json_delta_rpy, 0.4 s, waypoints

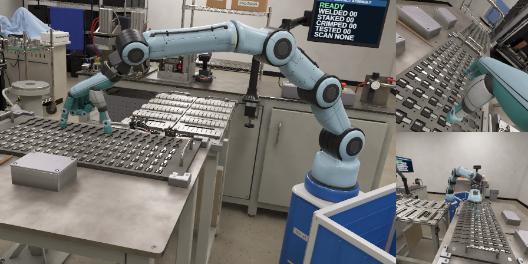R 491 876 915, 0 0 -100, 67 74 0, 80, tips 19 -10 147, 18 123 148, 8 52 88, -12 48 78, -25 46 71. Camera -504 1209 1268, 76 -56 -32, -56 -82 9

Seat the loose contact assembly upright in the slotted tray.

{"arm": {"position": {"x": -0.8, "y": -5.6, "z": 6.2}, "rotation": {"roll": 0.0, "pitch": 0.0, "yaw": -2.8}, "grip": 0.61, "thumb": {"thumb_x": -1.0, "thumb_y": 7.8, "thumb_z": 1.3}, "index": {"index_x": 0.0, "index_y": -9.0, "index_z": 1.7}, "middle": {"middle_x": 0.0, "middle_y": 0.0, "middle_z": 0.1}, "ring": {"ring_x": -0.1, "ring_y": -0.1, "ring_z": 0.0}, "little": {"little_x": 0.9, "little_y": -0.7, "little_z": -0.6}}}
